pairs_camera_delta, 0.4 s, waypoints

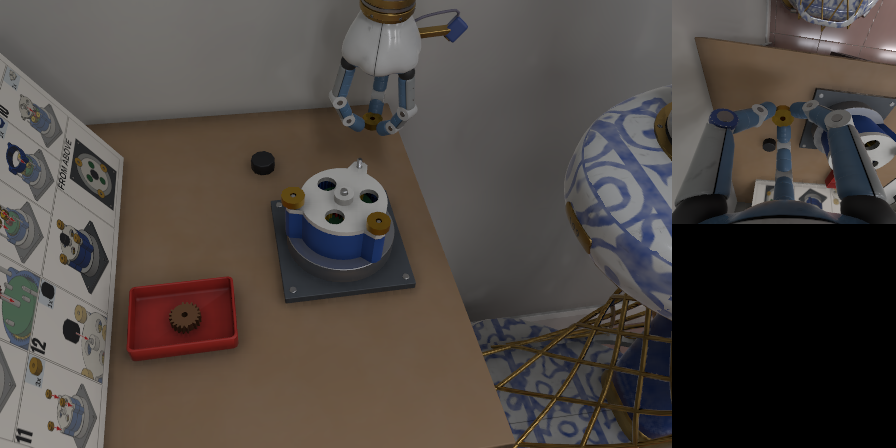R 46 -133 757, -5 65 76, -22 73 -64, 20, tips 0 -19 146, 15 8 146, -16 9 146. Base. Camera 565, 5 -66 -75

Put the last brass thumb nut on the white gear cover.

position x=-5 y=+3 z=-40 rotation rx=+2.4 ry=-31.0 rz=-36.3 grip=-14 thumb thumb_x=+0 thumb_y=+10 thumb_z=-4 index index_x=-12 index_y=-8 index_z=-7 middle middle_x=+13 middle_y=-7 middle_z=-6 | base forward=+0 left=+0 turn_left=+0.0
